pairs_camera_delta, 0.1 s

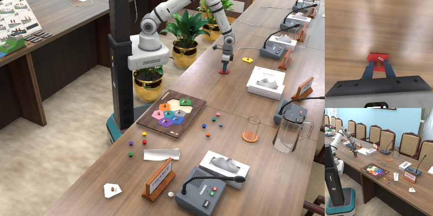R 425 -265 2207, -3 80 60, 31 -56 77, 30. Base. Camera 1105, 3 -80 -59

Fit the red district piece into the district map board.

position x=-1 y=+0 z=+0 grip=-30 | base forward=+0 left=+0 turn_left=+0.0
